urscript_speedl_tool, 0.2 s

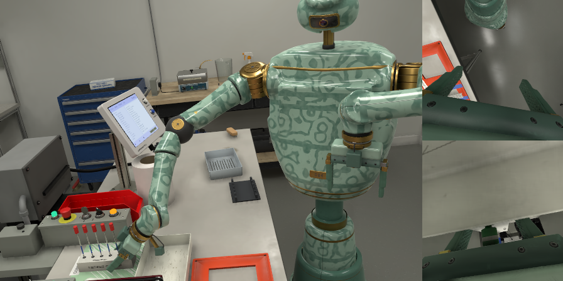R -387 747 957, -73 68 1, -2 0 -100, 76. L 310 497 831, 0 100 0, 88 0 -48, 110. Base. Camera 769, -4 37 93, 99 11 0

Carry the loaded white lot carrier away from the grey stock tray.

speedl(in_tool([-0.023, -0.003, -0.072, -0.01, 0.14, 0.01]), a=5) # right
rq_move(79) # right
speedl(in_tool([0.000, 0.000, 0.000, 0.00, 0.00, 0.00]), a=5) # left
rq_move(0) # left
set_base([0.000, 0.000, 0.00])
